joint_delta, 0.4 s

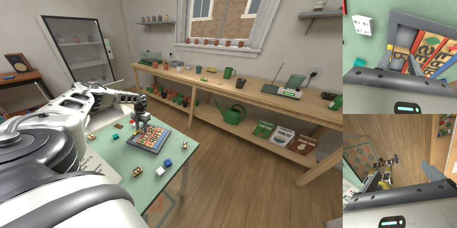R joints -3 115 31 113 -56 103 -146, 312 -345 1241, 0 0 -100, 0 -100 0, 110. L joints 75 65 -107 55 -76 72 4, 395 551 860, -17 -5 -98, 30 -96 0, 46. Torso joints 485. Base. Head 40 36. Camera 107 57 1374, 62 52 -59, 64 -77 0

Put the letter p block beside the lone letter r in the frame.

L529529503542478519512499 B500500500
